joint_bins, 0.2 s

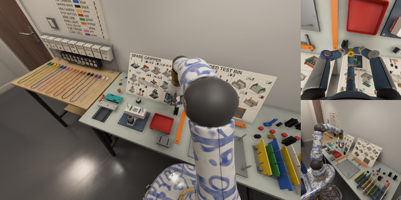R joints -48 27 -30 92 13 65 -51, 492 203 941, 0 -2 -100, 40 92 -2, 12, tips 0 -14 146, 13 7 146, -12 7 146. Torso joints 455. Base. Camera 14 177 1478, 63 22 -75, 33 -94 0

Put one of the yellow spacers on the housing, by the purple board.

115 130 136 122 124 131 126 0 128 128 128 128 128 128 128 128 128 128 128 128 128
